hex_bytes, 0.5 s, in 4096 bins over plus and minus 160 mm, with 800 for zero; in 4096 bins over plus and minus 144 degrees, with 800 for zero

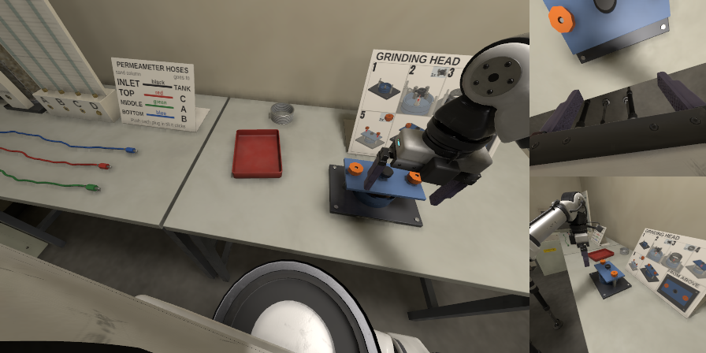R 263 322 221, 0 100 0, 96 0 -29, 110. Base. Camera 490, 0 78 62, 100 0 0

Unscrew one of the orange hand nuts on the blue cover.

8008008008008008000008A2B8A7EB
